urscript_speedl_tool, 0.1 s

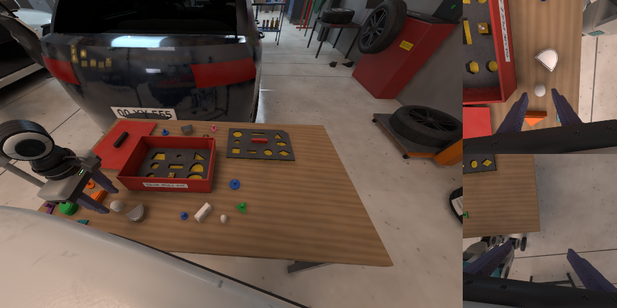R 442 188 64, 0 100 0, 96 0 -29, 128. L -381 462 209, 0 100 0, 5 0 -100, 54. Base. Head 17 49. Camera 521, 0 76 65, 100 0 0

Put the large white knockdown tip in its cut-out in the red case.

speedl(in_tool([0.000, 0.000, 0.000, 0.00, 0.00, 0.00]), a=5) # right
rq_move(0) # right
speedl(in_tool([0.004, 0.001, 0.046, 0.00, 0.00, 0.00]), a=5) # left
rq_move(147) # left
set_base([0.000, 0.000, 0.00])
set_head([0.00, 0.00])
